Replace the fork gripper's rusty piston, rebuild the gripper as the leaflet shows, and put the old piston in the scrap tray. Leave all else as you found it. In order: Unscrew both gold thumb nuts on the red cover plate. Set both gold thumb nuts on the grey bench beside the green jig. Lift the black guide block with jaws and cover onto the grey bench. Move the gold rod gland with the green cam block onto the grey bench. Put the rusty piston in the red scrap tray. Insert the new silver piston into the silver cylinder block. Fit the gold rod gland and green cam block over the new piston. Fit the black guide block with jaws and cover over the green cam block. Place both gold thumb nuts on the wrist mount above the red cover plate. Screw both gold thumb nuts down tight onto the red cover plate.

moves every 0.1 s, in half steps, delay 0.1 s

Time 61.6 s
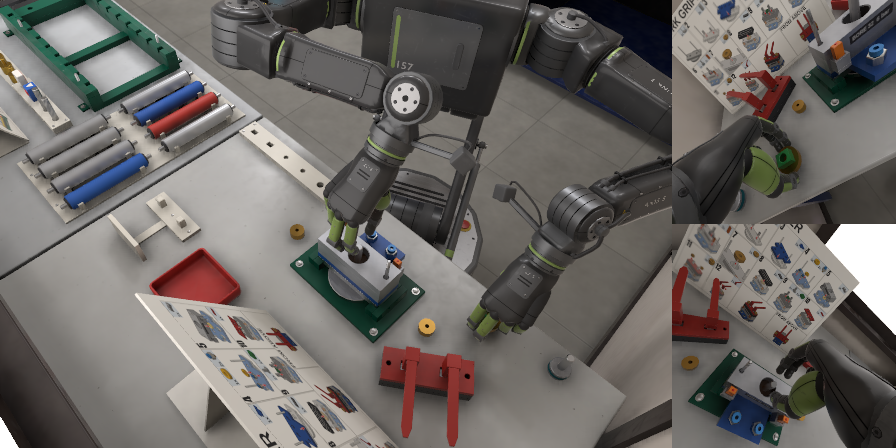C554 R512657359500600500430500429027t515526624i523567626m506568625r490540566l478539560e466612422 L566682339500600500569500572041t515482624i524426625m507426625r490458557l478458551e651636389

R499510503 L502468499t500509500m500490500r500501504l500501503
R499510503 L513456490500496500500t500506500i500494500
R499508503 L526448480500492500500r501503504l501501506
R499508503 L543452467500488500500r500502504
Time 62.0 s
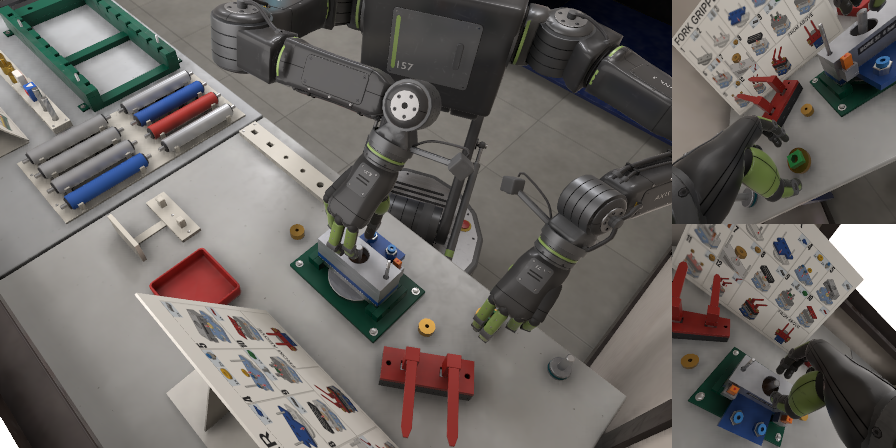C554 R512660359500600500430500429027t515526624i523567626m506568625r490540566l478539560e466613421 L568675337500600500568500574058t515490624i524416626m507417625r490459560l478460554e651635390

R499508503 L558460457500484500500l500500503
R499506503 L561468455500484500500r500500502l500500502e514488512
R498506501 L558470457500484500500r500500502e511484510
R498506501 L549474462499486498500
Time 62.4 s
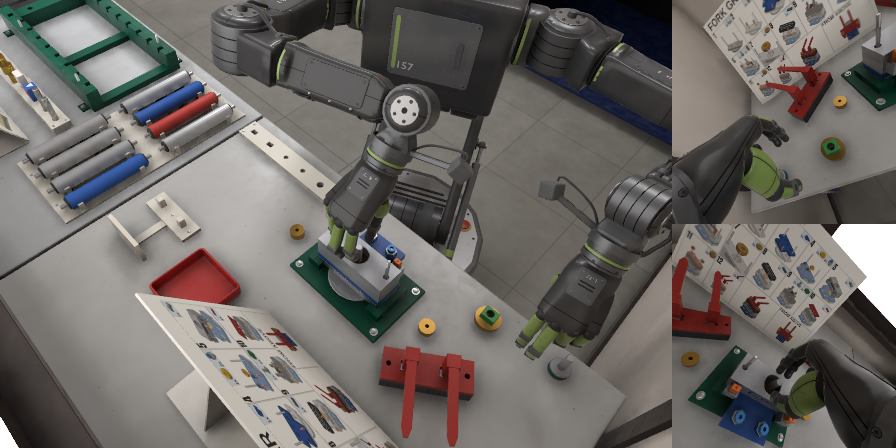C554 R512662359500600500430500428027t515526624i523567626m506568625r490540566l478539560e466614421 L582667327500600500558500582059t515490624i524416626m507416625r490461565l478460559e655631392

R498506504 L543478467499488498500r500499501l501501501
R499504503 L536490474499490498500r500499501
R499504503 L528502481500492500500
R499502503 L516512488498494501500
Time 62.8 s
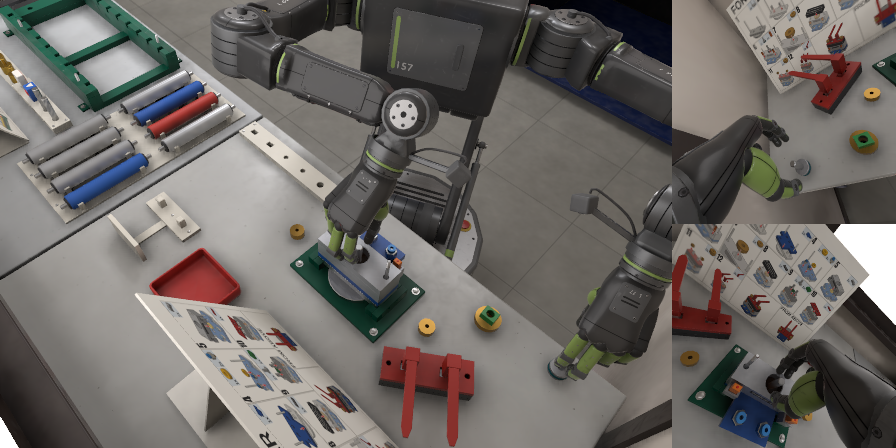C554 R512663359500600500430500429027t515526624i523567626m506568625r490540566l478539560e466615421 L589665321500600500552500585059t515490624i524416626m507416625r490460566l479461560e655630393

R499502503 L507516496
L501510502
hold
hold
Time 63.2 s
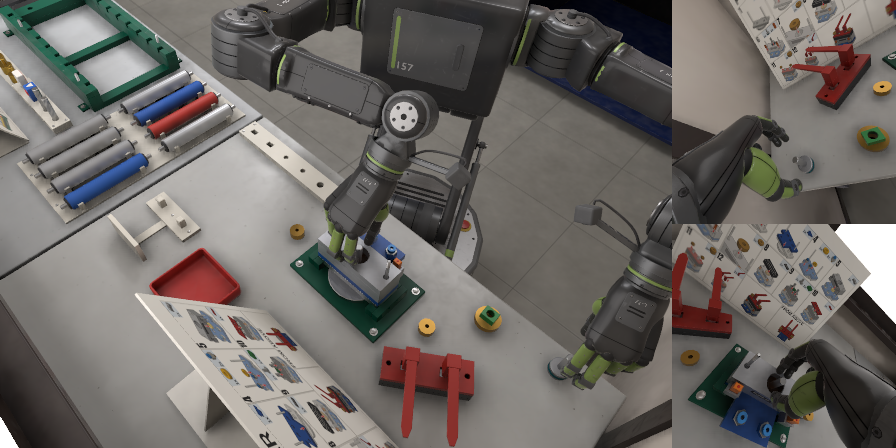C554 R512664359500600500430500429027t515526624i523567626m506568625r490540566l478539560e466615421 L591668320500600500550500586059t515490624i524416626m507416625r490460566l479461560e656632394

hold
hold
L497498502
L495498503
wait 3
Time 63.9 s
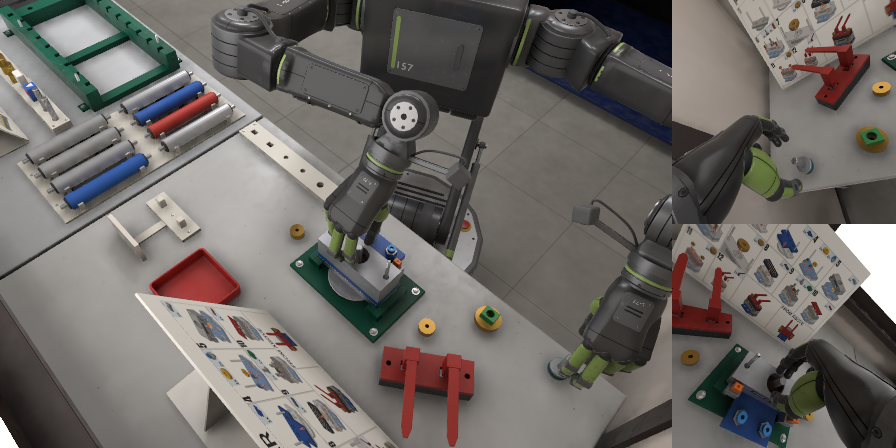C554 R512664359500600500430500429027t515526624i523567626m506568625r490540566l478539560e466615421 L591668320500600500550500586059t515490624i524416626m507416625r490460566l479461560e656632393

L499508503t500488500i500512500m500512500
L498520504
L498524504t500489500i499512500m500512500
L498520501t500497500m500505500
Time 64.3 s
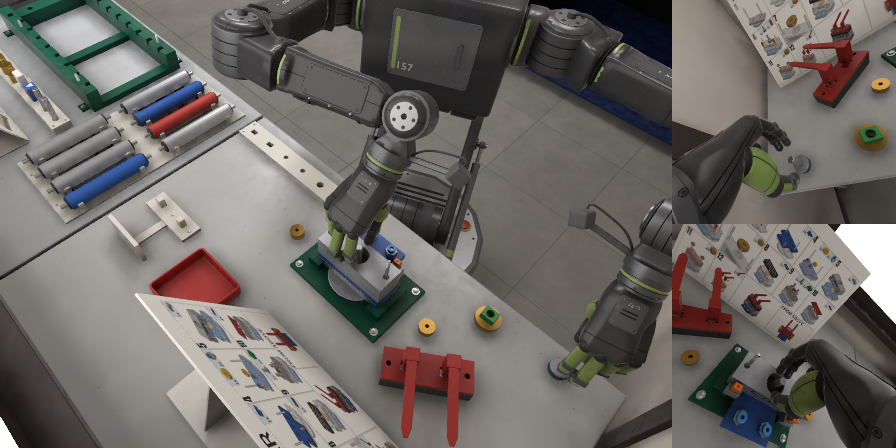C554 R512664359500600500430500429027t515526624i523567626m506568625r490540566l478539560e466615421 L590671320500600500550500586038t515480625i524427626m507427625r490460566l479461560e656633394

L499518503t500497500i500503500m500503500
L499512503t500499500i500502500
L499504503t500493499i500504499m500504499r500500499l500500498
Lt500498500i500499500m499500500r500501500l500500499
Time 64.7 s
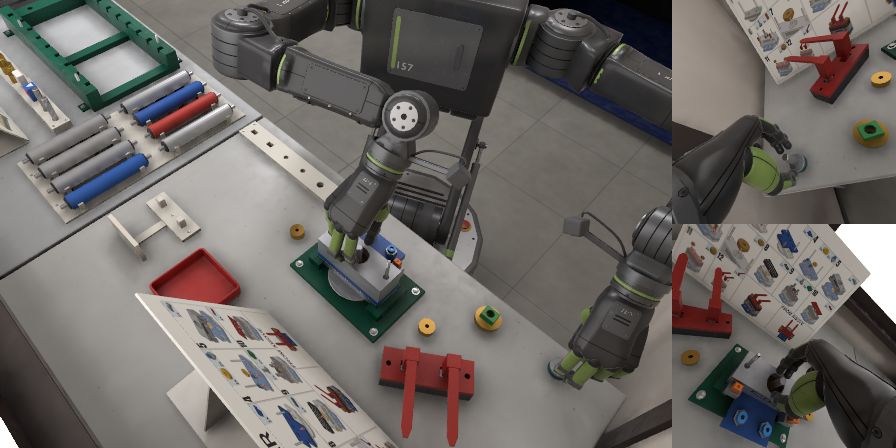C554 R512664359500600500430500429027t515526624i523567626m506568625r490540566l478539560e466615421 L590675320500600500550500586029t516476624i524433625m507432625r490460566l479461560e657634394

L498498501i500498500m500499500r500500501
Li500498500r500500501l500500501
Rt500505500i500494500m500495500 Lt500495500i500505500m500504500
Li500505500
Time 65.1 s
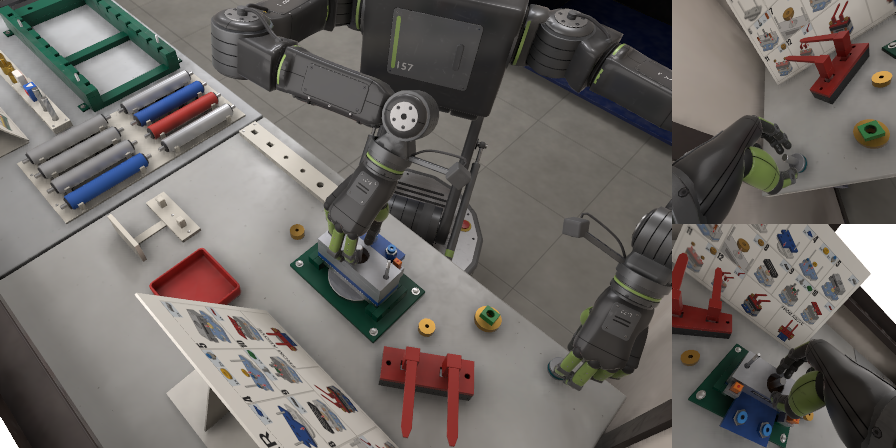C554 R512664359500600500430500429027t515526624i523567626m506568625r490540566l478539560e466615421 L590675320500600500550500586028t515475625i524431625m506431625r490460566l479461560e656634394

Rt500505500i500494500m500495500 Lt500495500i500505500m500505500
Rt500504500i500494499m500495500 Lt499496500i500505500m500505500
Rt500504500i500494500m500495500 Lt499496500i500505500m500504500
Rt499504500i500494500m500495500 Lt500495500i500505500m500505500
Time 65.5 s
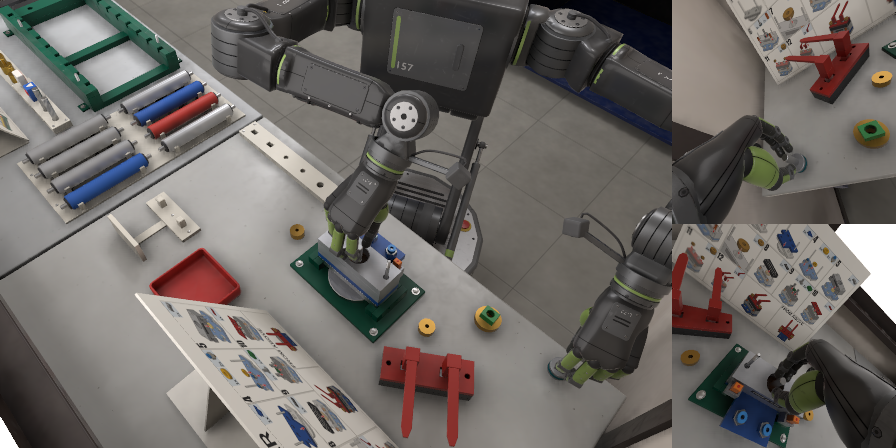C554 R512664359500600500430500429011t516533624i523558626m506560625r490540566l478539560e466615421 L590675320500600500550500586013t515468625i524439626m506439625r490460567l479461560e656634394

Rt499504500i500495500m500495500 Lt500495500i500506500m500505500
Rt500504500i500498499m500495500 Lt500495500i500505500m500505500
Rt501500500m500495500 Lt500499500i500506500m500505500
Rt500503499i500497499m500499499 L499498503t500498499i500502499m500501500
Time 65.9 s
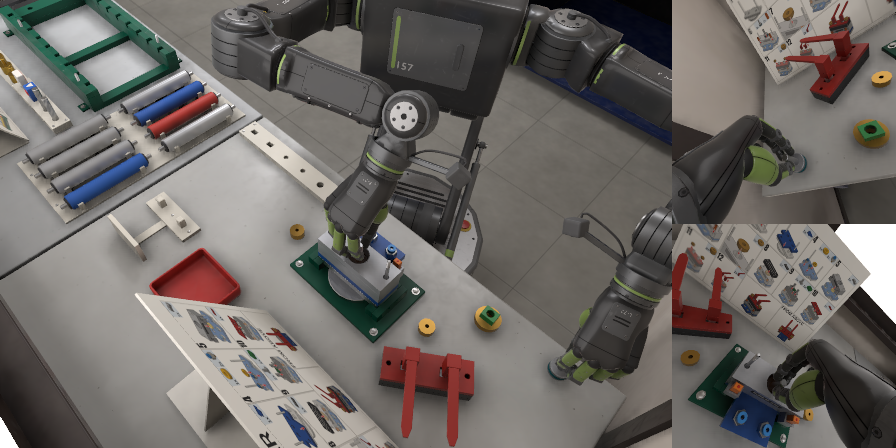C554 R512664359500600500430500429005t515535625i524555625m506555626r490540566l478539560e466615421 L590675320500600500550501586005t515464625i524444626m506444626r490460567l479461560e656634394

Rt500508498i499494499m500498498r500500498l501500498 Lt501493498i499503499m500502499r500500499l500500499
Rt500511497m500497498r500500497 Lt501487496i499504498m500503498r500500497l501500497
Rt501510497i499494498m500496498r500500497l501500497 Lt502485495i498506497m500505497
Rm499495498r500500497 Li498507497r500500497l501499497
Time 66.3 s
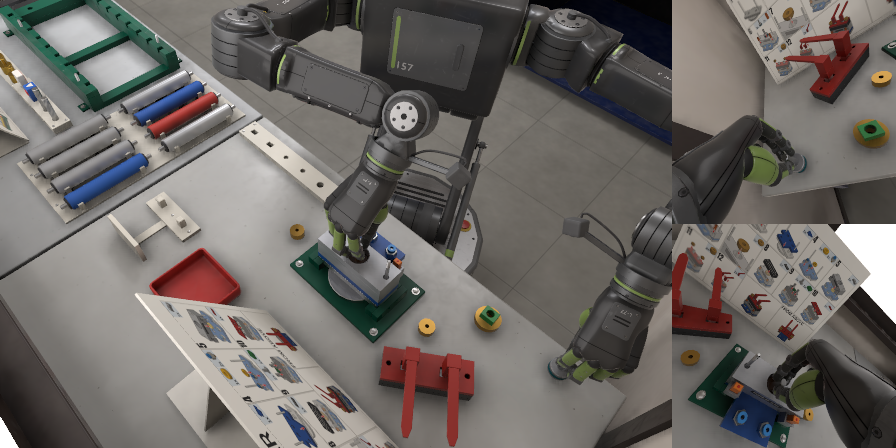C554 R512664359500600500430500429003t515536624i524554626m507556625r490540563l479539557e466615421 L590675320500600500550500586003t515463624i524445626m506444625r490460564l479461557e656634394

Ri498494498r500500497l501500497 Li498508497m499506497r500500497l501500497
Rr500500497 Lr500500497l500500498
Lr500500497l500500498
R497496502r500500497l500500498 L499494503
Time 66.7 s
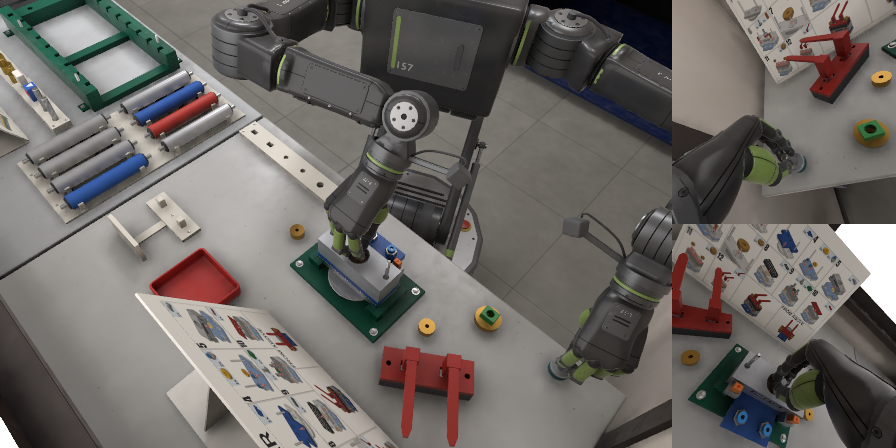C554 R512664359500600500430500429002t515537624i524554626m505554625r490540560l480539554e466615421 L590675320500600500550500586002t515462624i524445626m506445625r490460561l479461554e656634394

R497486502 L499484503r500499497l500499498
R499474503 L499472503
R499460503r499501498l500501499 L495458503
R499448503 L490448506r500499498l500499499
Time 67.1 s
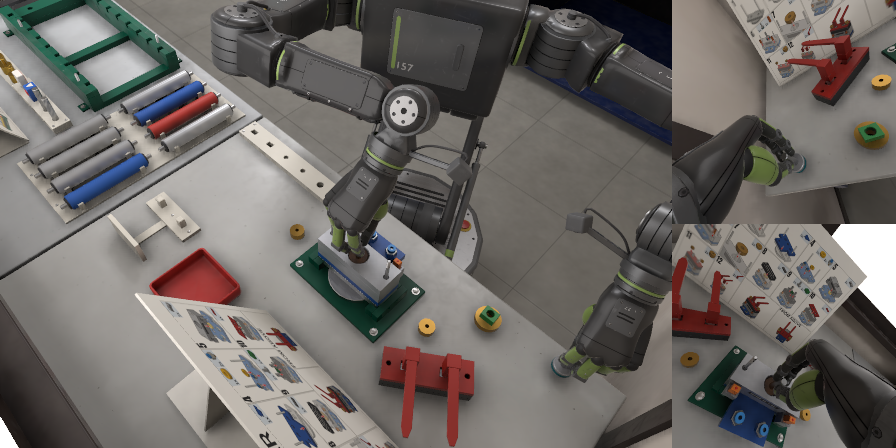C554 R512659359500600500430500429002t515537624i524554626m505555625r490540558l479540553e466613422 L590670320500600500550500586002t515462624i524445626m506445625r490459558l479460552e656633394

R499436503t502510497i498493497l500501499 L478440510500502500500
R495430503t502511496i498492497m500495497r500502499l500501499e510454513 L466438518501504497500
R472430500t502512496e497448523 L446442527501506497500r499499499l500499499
R447438496l500501499e480464528 L426448536500506500500
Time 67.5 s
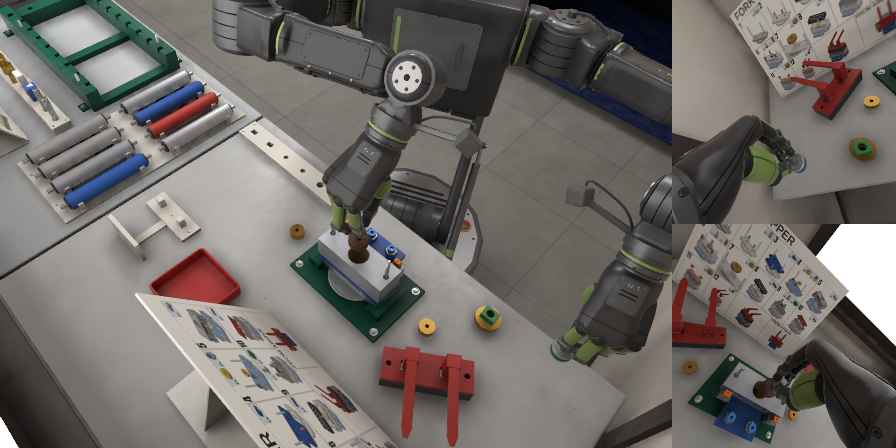C554 R510645359500600500430500429002t515537624i524553626m506554625r490542556l478541551e466604425 L583658323501600500553500585002t515462624i524445626m506445625r490458556l478459551e652629390

R420464494i498492497r500501499 L416456543500508500500e462476476
R402490491500498500500 L411460546500508500500e457474474
R396506489498494501500 L411460546500508500500e453472475
R396514489498490501500 L409460547500510500500e448472475
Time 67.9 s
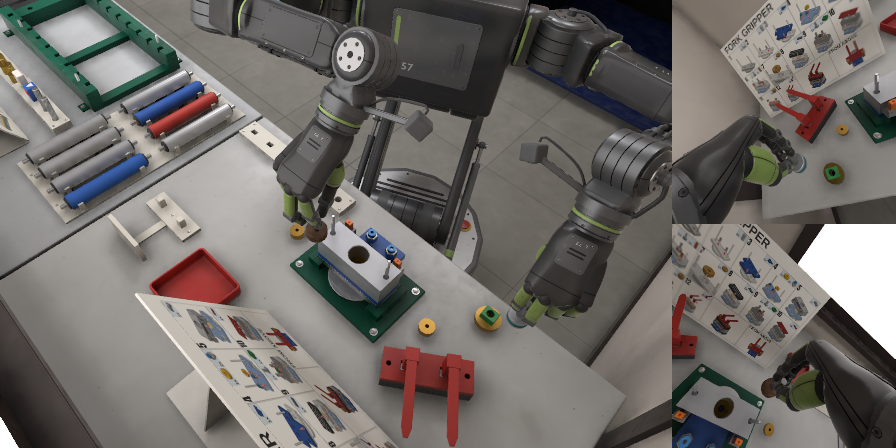C554 R490641357500600500431500427002t514537624i524553626m506554625r490543555l478542551e455604432 L564649332500600500557500582002t515462624i524445626m506445625r490458556l478458551e643623385

R399522490500486500500 L411460546500508500500
R400528492499482498500 L411460546501508502500
R400534492497476499500e442548539 L409468547501508502500
R404536491498474501500 L407476548500508500500
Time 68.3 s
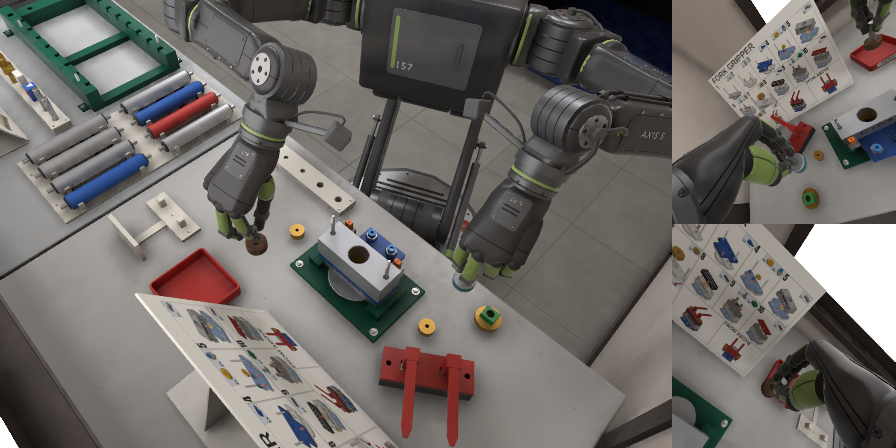C554 R468648354501600500443500418002t514537624i524553626m506554625r490543555l478542551e443612440 L544642342500600500563500578002t515462624i524445626m506445625r490458556l478458551e630617380

R408538494498474501500 L409482547498508501500e431476485
R415534494498476501500 L415488545498508501500e436480489
R429538493500480500500 L423494543500508500500e435484492
R446542495500484500500 L428498540500506500500e439488494
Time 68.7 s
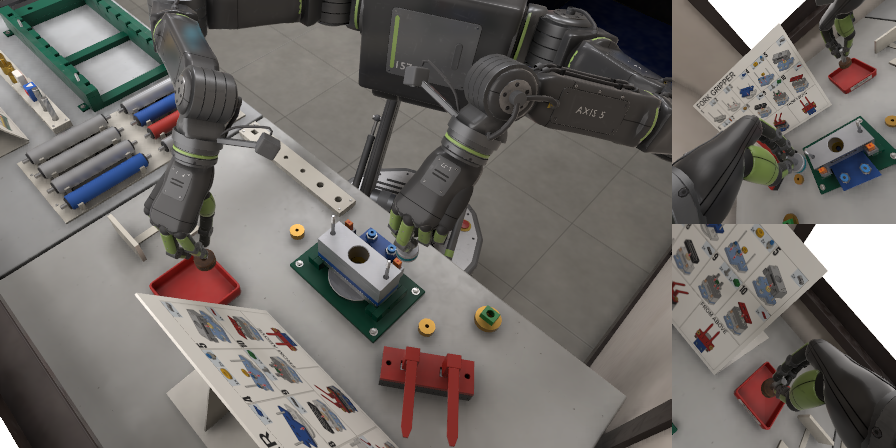C554 R449657352500600501458501409002t514537624i524553626m506554625r490543555l478542551e435620447 L525639352501600500567500574002t515462624i524445626m506445625r490458556l478458551e615613378

R466544497498490501500 L438506532501504502500
R481542500498494501500 L449518528501504502500
R494536501 L469530518i498509497r500499500
R498526501 L486538511498502501500
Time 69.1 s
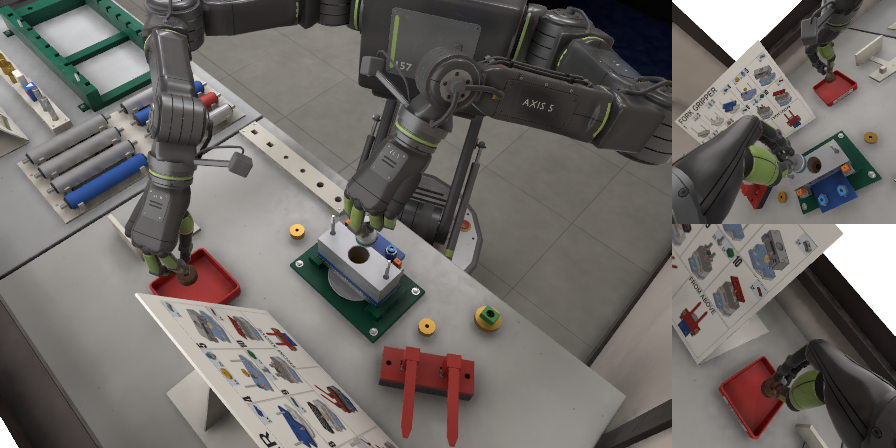C554 R443667352500600500463500407002t514537624i524553626m506554625r490543555l478542551e433625449 L513643358500600500569500572002t515462624i524445626m506445625r490458556l478458551e605613377

R503512501 L497538506
L502534503
L504526502
L503518501
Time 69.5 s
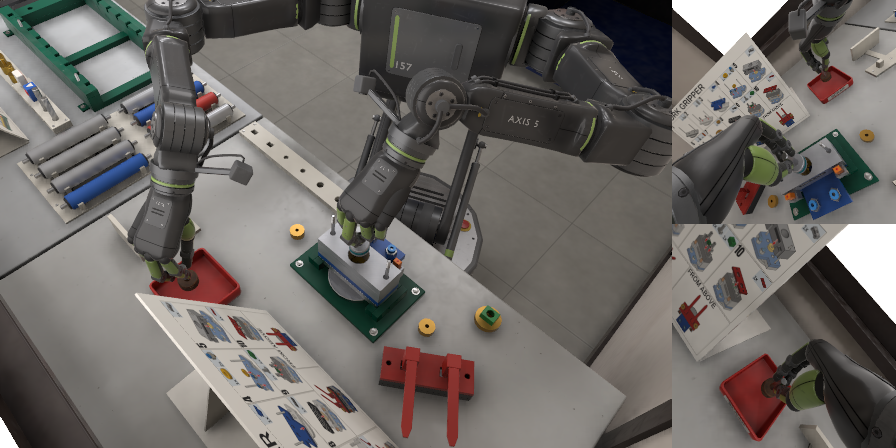C554 R443669352500600500463500407002t514537624i524553626m506554625r490543555l478542551e433626449 L513651358500600500570500572001t514462624i525445626m506445625r490457556l478458551e605617376

L503508501
Ri498491496m500496498
hold
hold
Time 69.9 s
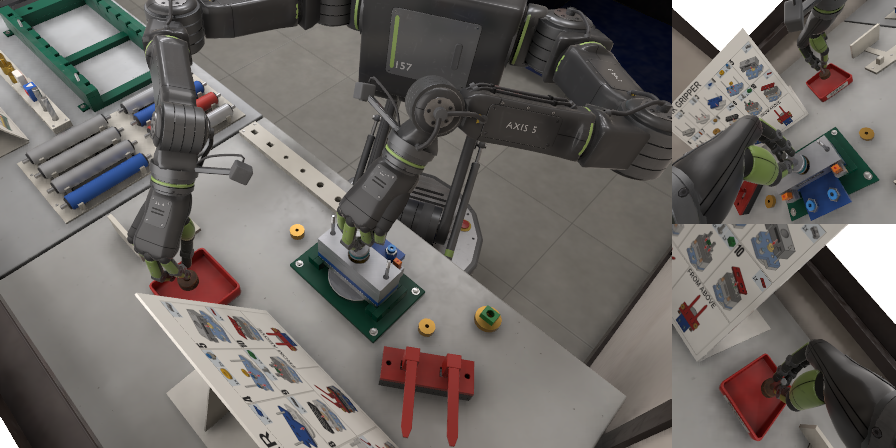C554 R443669352500600500463500407001t514537624i524552625m506554625r490543555l478542551e433626449 L513653358500600500570500572001t514462624i525445626m506445625r490457556l478458551e606618375

hold
Li497509496
R504496500 L504498500
L506498499
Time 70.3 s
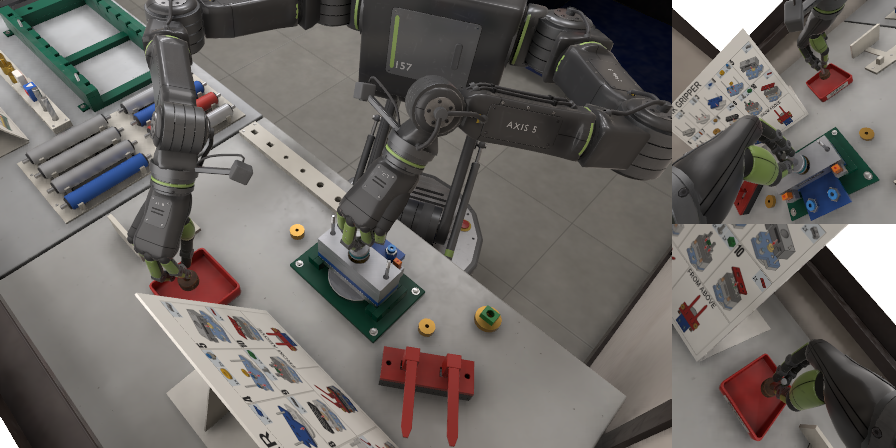C554 R443669352500600500463500407001t514537624i525552625m506555625r490543555l478542551e433626449 L513653358500600500570500572001t514462624i524446625m506445625r490457556l478458551e606618375

hold
hold
hold
R503500501 L502498503499500503500
R503502501 L501500506495500508500
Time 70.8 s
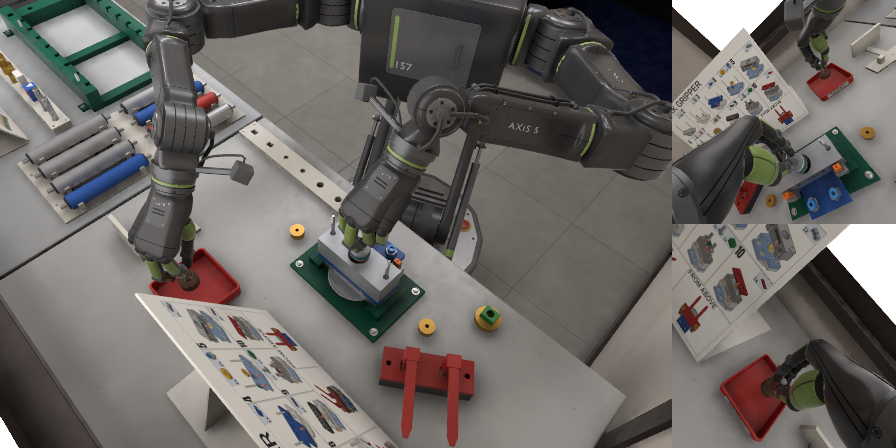C554 R443669352500600500463500407001t514537624i525552625m506555625r490543555l478542551e433626449 L513653358499600499570501572001t514462624i524446625m506445625r490457556l478458551e606618375

R504506502 L502504508
R502506503 L503508505498500504500
R501506502t504512496i497492497m500495498 L502508503e503498501
R501506502 L503508501
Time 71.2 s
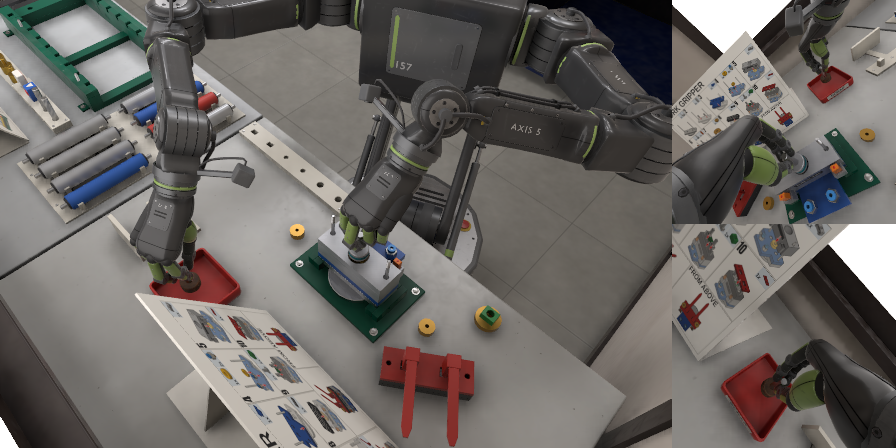C554 R444670352500600500463500407001t514537624i524552625m506555625r490543555l478542551e433627449 L513655359496600497570505572001t514462624i524446625m506445625r490457556l478458551e608619375

R503506501 L503508501
R503504501 L503510501
R503504501 L503508501
R501504502 L501508502
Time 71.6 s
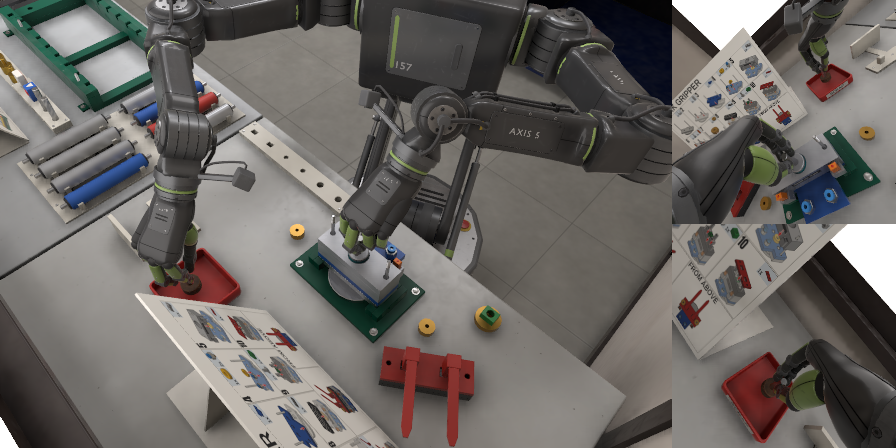C554 R444672352500600500463500407001t515537624i524553626m506554625r490543555l478542551e433627449 L513657358496600497569505572001t514462624i524446625m506445625r490457556l478458551e609620375

R501506502 L502510503t503489496i497510496
R501504502 L502510503
R503504501 L503508501
R503504501 L503508501
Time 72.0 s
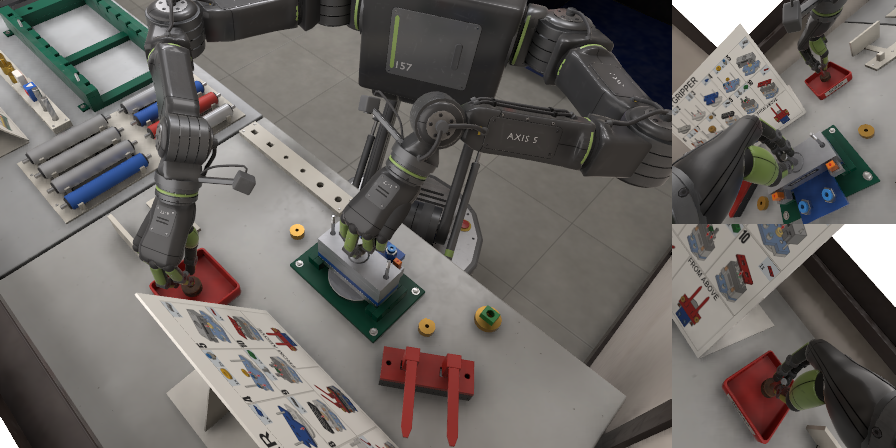C554 R444674352500600500463500407001t515537624i524553626m506554625r490543555l478542551e432628449 L513659358496600497569505572002t514462624i523445625m505446624r490457556l478458551e609621375

R503504501 L503508501
R501502502 L501508502
R501502502 L501510502
R501502502 L502510503
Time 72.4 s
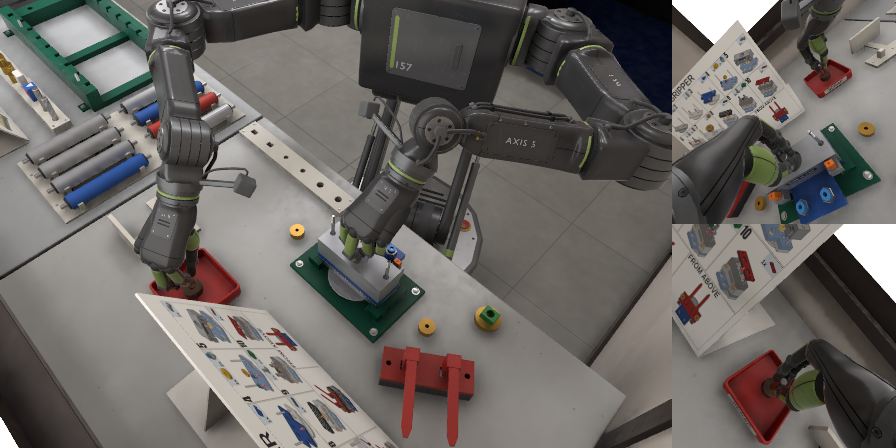C554 R444675352500600500463500407001t515537624i524553626m506554625r490543555l478542551e432629449 L513662358496600497569505572002t514462624i523445625m505446624r490457556l478458551e609623375

L504506502
R504498502
hold
L503498501
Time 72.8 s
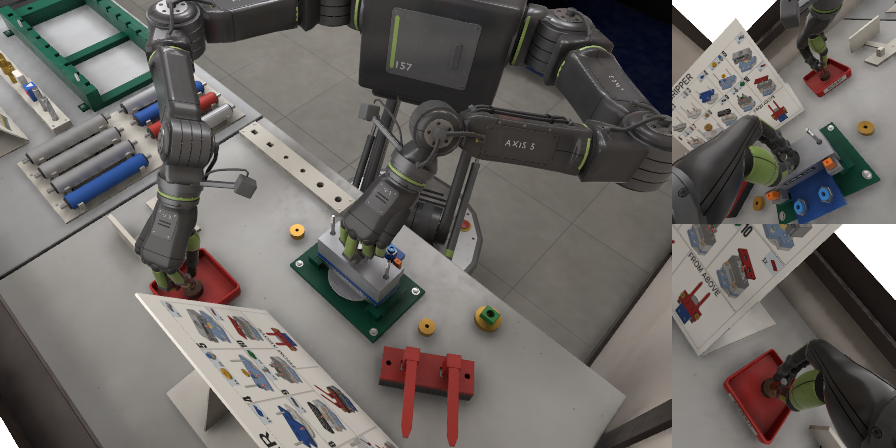C554 R444676352500600500463500407001t515537624i524553626m506554625r490543555l478542551e432629449 L513662359496600497569505572002t514462624i523445625m505446624r490457556l478458551e609623375

hold
L501498502
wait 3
R501496502t503511496m500496498 Lt503489497i498509497m500503499
R501494502t501505499i499496499m500498500 L501496502t501495499i499504499m500502500
Rt500499500i500501500m500501500 L501494502t500501500i500499500m500499500
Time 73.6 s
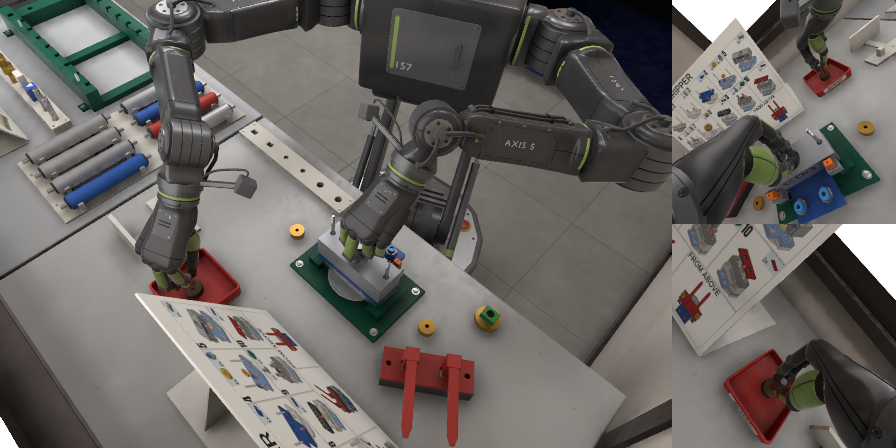C554 R444676352500600500463500407002t514537624i524553626m506555625r490543555l478542551e432629449 L513662359496600497569505572002t514462624i524445626m505445625r490457556l478458551e609623375

R503492501t500497500i500503500m500503500 L503492501t500503500i500498500m500497500
R503482501t500496500i500504500m500505500 L503480501501500497500t500504500i500496500m500495500
R504472502t501487500i500516499m500513500r500499502l500499501 L503464498t501513500i500486499m500486500r500502502l500501501
R507460508499502498500t501490500i499514499m500512500r500498506l501498505 L503446498502500496500t501524500i500475499m500475500r500503504l501502505
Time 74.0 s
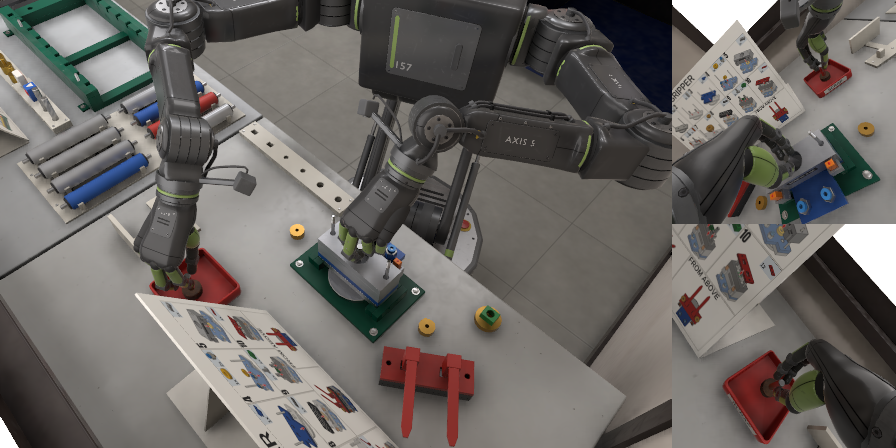C554 R444672352500600500463500407015t514531624i524560626m506562625r490542556l478541551e432628449 L513658358497600497570504572015t514468624i524439626m505438625r490458556l478458551e608621375

R514452515498504497500t500494500m500508500r500499504l500499504 L510434494504500495500t501522500i500477500m501478500r500502506l500501503
R526452529495508491500t500499500i500502500m501502500r500499507l500500504 L540446486t500513500i500487500l501501506
R540458544492512486500l500499504 L571466474501500497500
R549464552491516484500r500499504l501499504 L592486467r500500502e578506510
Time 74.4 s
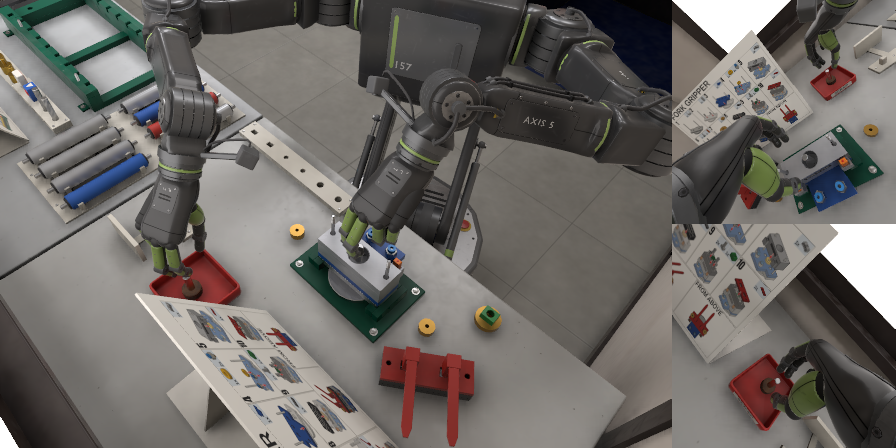C554 R449663357506600496458499409029t515525624i524569625m506569625r490540564l478540557e430625454 L521648355500600499569500572058t515489624i524417625m506417625r490460562l479460558e613617376

R553466555491516484500r500500502 L595498467r500500502e583510514
R554470556490516483500 L594508466r500500502l500501501e580516518
R552472557490518483500l500500501 L592516467r500500502
R550472557491518484500 L588526469r500500502
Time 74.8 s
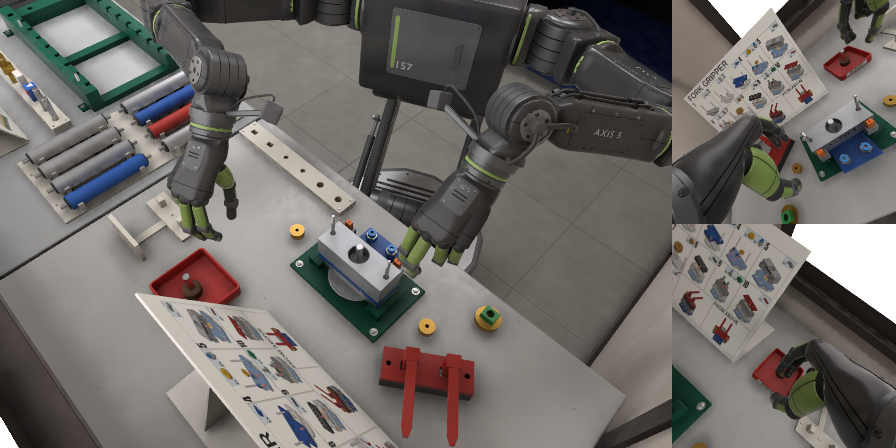C554 R461657369517597486446497416029t515525624i524569625m507569625r490540566l479539559e427624462 L542649347500600499570500572058t515490624i524417625m506416625r490460565l478461559e631621380

R549474552491516484500 L585534471500498500500
R545478548493514483500 L578542475
R540478544494512485500 L568546478
R535480540494510490500 L554546482
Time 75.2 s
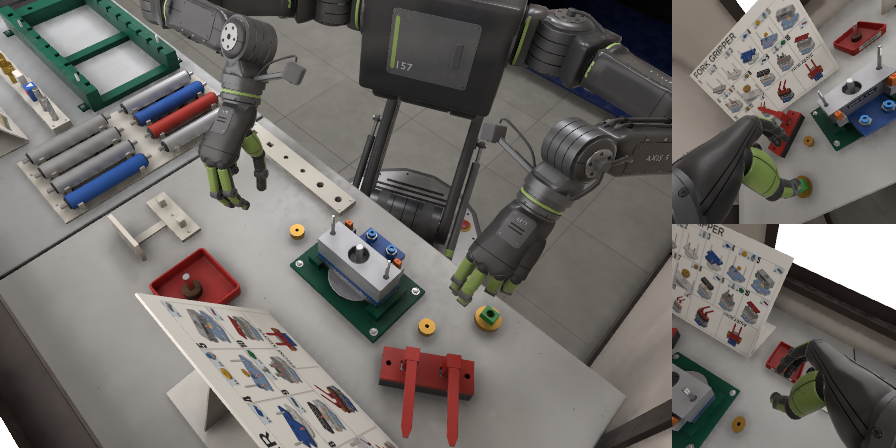C554 R471652379526594477437498423029t515525624i524569625m507569625r490540566l478539560e425623467 L559659341500600500569500572058t515490624i524417625m506416625r490460566l478461559e645628386

R532482535495510491500 L543546486
R526486529495508491500 L528544493e523512515
R521488525495506491500 L516542495500498500500
R517490520499506494500 L506532499
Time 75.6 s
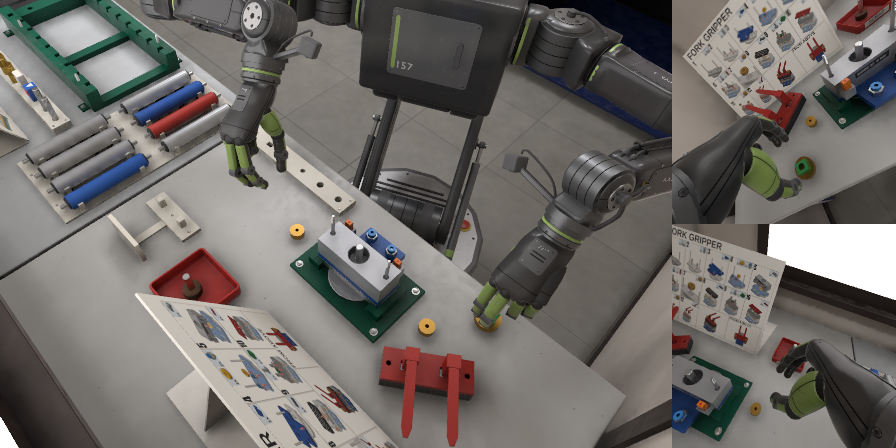C554 R477649384529591471432499427029t515525624i524569625m507569625r490540566l478539560e425622468 L565668339500600500569500572058t515490624i524417625m506416625r490460566l478461559e650631388

R512494516500504496500 L503524501
R508494509 L501512502
hold
hold
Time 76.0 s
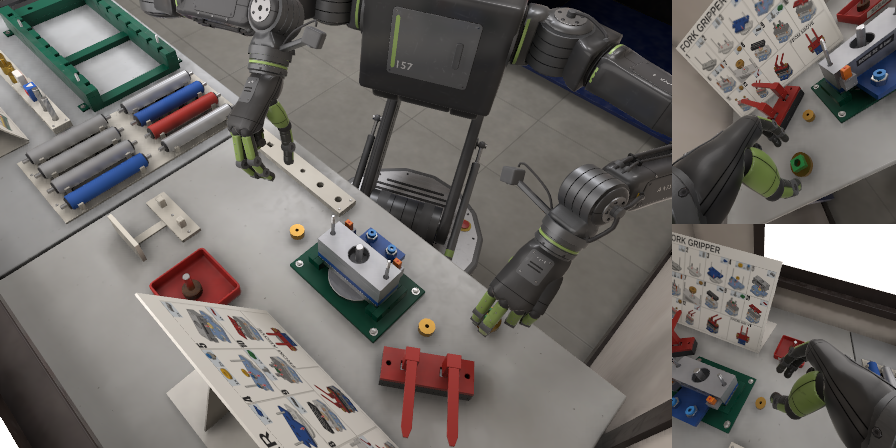C554 R479647387531590470430500429029t515525624i524569625m507569625r490540566l478539560e425621469 L566672339500600500568500573058t515490624i524417625m506416625r490460566l478461559e651633389

hold
hold
hold
L499498503
R499498503 L498498504
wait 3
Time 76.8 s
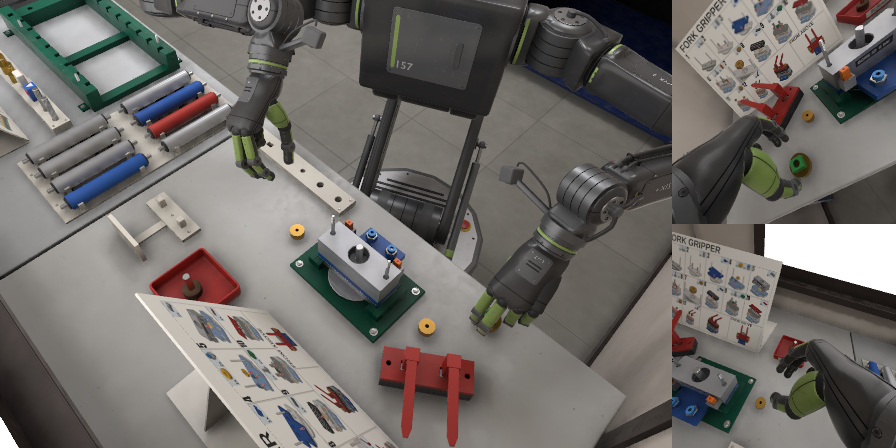C554 R479647387531590470430500428029t515525624i524569625m507569625r490540566l478539560e425621469 L565672339500600500568500573058t515490624i524417625m506416625r490460566l478461559e650633389

L501510502
L501522502500502500500
L502528503
L502528503
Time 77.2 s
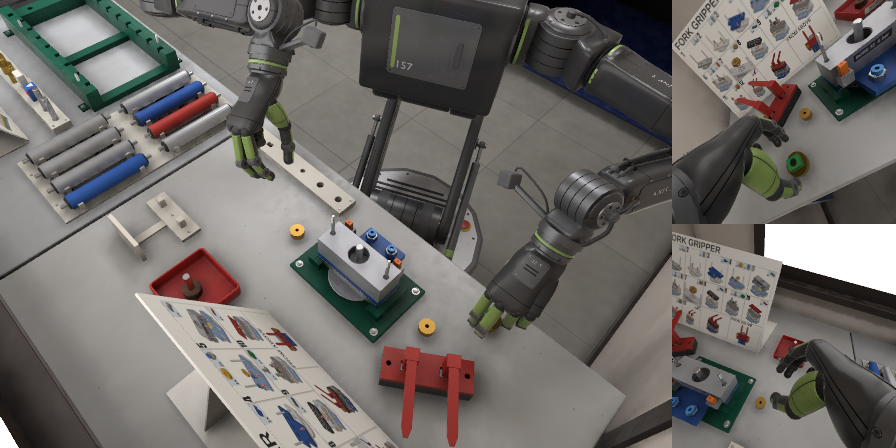C554 R479647387531590470430500428029t515525624i524569625m507569625r490540566l478539560e425621469 L566677339500600500569500572058t515490624i524417625m506416625r490460566l478461559e651634389

L499524503
L501520502
L501516502
L501512502
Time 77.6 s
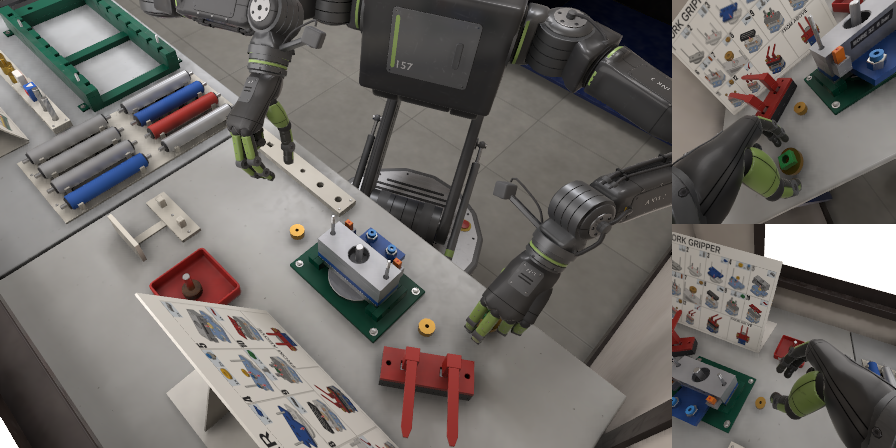C554 R479647387531590470430500428029t515525624i524569625m507569625r490540566l478539560e425621469 L566682339500600500569500572058t515490624i524417625m506416625r490460566l478461559e651636389

hold
hold
hold
Lt500495500i500505500m500505500
hold
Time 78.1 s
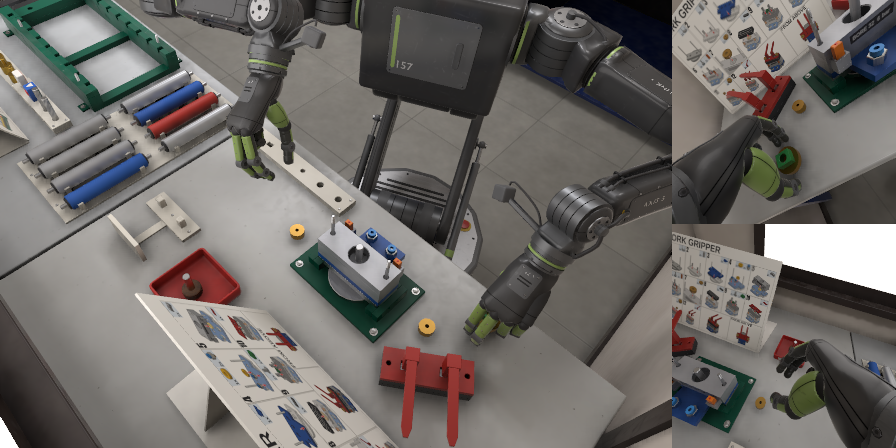C554 R479647387531590470430500428029t515525624i524569625m507569625r490540566l478539560e425621469 L566683339500600500569500572056t515489625i524418625m506418625r490460566l478461559e651637389

Li500505500m500505500
Lt500496500i500505500m500505500
Lt500496500i500505500m500505500
Lt500496500i500505500m500504500
